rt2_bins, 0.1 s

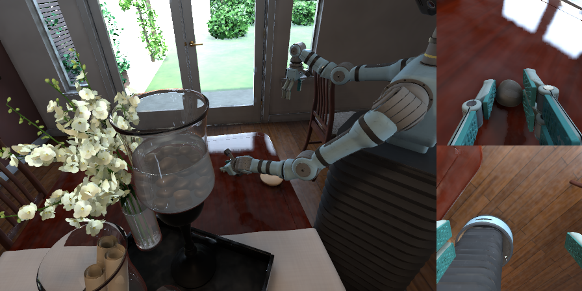R 552 -212 246, 0 0 -100, 0 -100 0, 120. L 607 270 25, 75 -25 -61, -17 -97 19, 31. Camera -32 919 779, 60 -57 -57, -72 -69 -6

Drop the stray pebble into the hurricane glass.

0 128 128 128 128 128 128 0 128 129 133 128 128 128 194
